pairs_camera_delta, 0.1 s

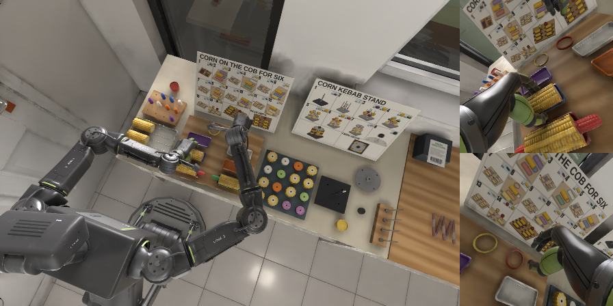R 34 -110 1109, -2 26 97, 30 -92 25, 26, tips 15 26 124, 24 67 125, 6 67 125, -10 40 66, -21 39 59. L -175 1 1151, 5 27 96, -31 92 -24, 54, tips 15 -12 124, 24 -81 125, 6 -81 125, -10 -41 62, -21 -39 58. Base. Camera 1159, 0 -26 -96

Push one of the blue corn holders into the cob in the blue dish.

R: position x=+0 y=+0 z=+0 grip=+1 thumb thumb_x=-1 thumb_y=+0 thumb_z=+0 index index_x=+0 index_y=+0 index_z=+0 middle middle_x=+0 middle_y=+0 middle_z=+0 ring ring_x=+0 ring_y=+0 ring_z=+0 little little_x=+0 little_y=+0 little_z=-1 | L: position x=+0 y=-5 z=-15 grip=-1 thumb thumb_x=+0 thumb_y=+0 thumb_z=+0 index index_x=+0 index_y=+0 index_z=+0 middle middle_x=+0 middle_y=+0 middle_z=+0 ring ring_x=+0 ring_y=+0 ring_z=+1 little little_x=+0 little_y=+0 little_z=+2 | base forward=+0 left=+0 turn_left=+0.0
